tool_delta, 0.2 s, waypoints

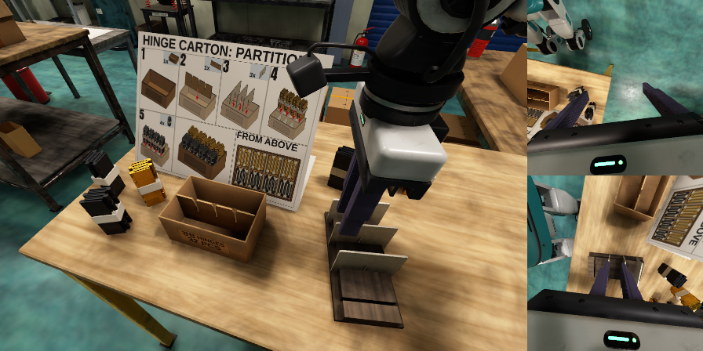R 116 274 195, 0 100 1, 15 -1 99, 25. L -477 159 200, 0 100 0, -100 0 -5, 128. Base. Head -3 45. Camera 414, 0 71 71, 100 0 0

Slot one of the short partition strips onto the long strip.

R464492499500499497500 L500500500500500500500 B500500500 E501500
